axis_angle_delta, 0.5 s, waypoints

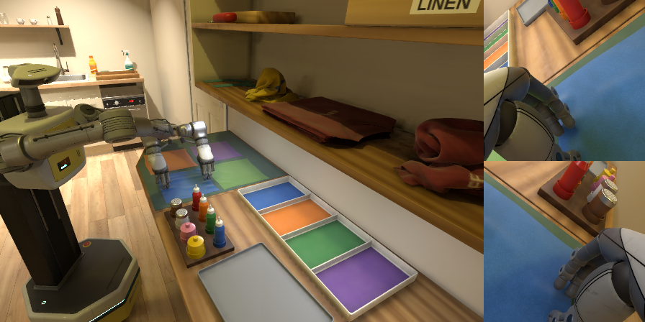R 520 32 27, 0 0 -100, 49 -87 0, 24, tips 16 31 133, 25 71 134, 7 71 134, -11 43 70. L 694 126 27, 0 0 -100, -49 87 0, 25, tips 15 -31 134, 25 -73 135, 7 -72 135, -11 -43 70. Base. Camera 896 -1007 699, -1 89 -46, 100 3 2

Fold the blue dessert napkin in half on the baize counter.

right position: -0.3 -0.1 -1.0; rotation: -0.53 -0.58 -0.61 0.3; gripper: 3.7; thumb: -0.1 -0.7 0.1; index: 0.0 0.6 0.1; middle: 0.0 0.6 0.1; ring: 0.0 0.0 0.0
left position: 0.1 -0.1 -0.8; rotation: -0.25 0.20 -0.95 0.5; gripper: 3.7; thumb: -0.2 0.7 0.0; index: 0.0 -0.3 0.0; middle: 0.0 -0.5 0.0; ring: 0.0 0.0 0.0
base: 0.0 0.1 0.0
